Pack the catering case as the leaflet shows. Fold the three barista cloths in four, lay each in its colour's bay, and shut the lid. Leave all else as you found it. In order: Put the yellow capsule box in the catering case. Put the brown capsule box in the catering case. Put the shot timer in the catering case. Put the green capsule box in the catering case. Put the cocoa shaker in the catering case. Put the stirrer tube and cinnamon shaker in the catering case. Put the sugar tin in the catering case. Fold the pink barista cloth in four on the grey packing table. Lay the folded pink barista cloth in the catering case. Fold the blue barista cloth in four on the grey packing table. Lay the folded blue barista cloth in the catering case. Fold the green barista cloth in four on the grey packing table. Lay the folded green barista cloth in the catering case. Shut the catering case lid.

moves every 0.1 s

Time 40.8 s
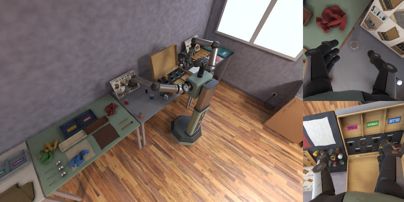C549 R649793722500600500421500438126t500425645i523574647m500574647r477574647e704721669 L414835579455588514529499596074t500547645i523455646m500455646r477455646e511769533

hold
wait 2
R503500500
R506500501500501501500
R510500502500502501500
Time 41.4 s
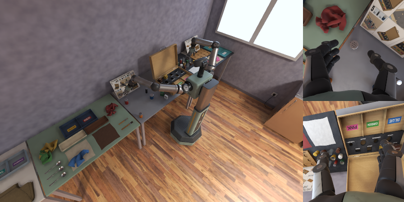C549 R649793722500600500421500439126t500425645i523574647m500574647r477574647e704721669 L414835579455588514529499596074t500547645i523455646m500455646r477455646e511769533

R514501503500502502500
R517501504500503502500
R520502504500504503500e515502498
R523504504500505503500e519503497
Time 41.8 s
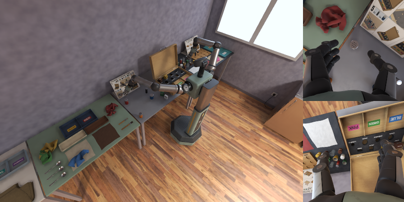C549 R656794724497600500418497442126t500425645i523574647m500574647r477574647e711723669 L414835579455588514529499596074t500547645i523455646m500455646r477455646e511768533

R525505504500505504500e522506498
R527507504500505505500e524510498 L502499500
R529510503499506505500e526512498
R529514502498506506500e528514498
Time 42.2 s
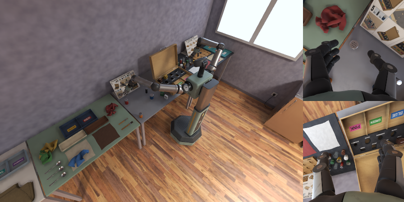C549 R666797726490599500414491449126t500425645i523574647m500574647r477574647e723727667 L414835579455588514529499596074t500547645i523455646m500455646r477455646e511768533

R527517501498506506500e529517498
R526521498498505507500e530521498
R523524496497505508500e531524498
R518527494496505508500e529527499
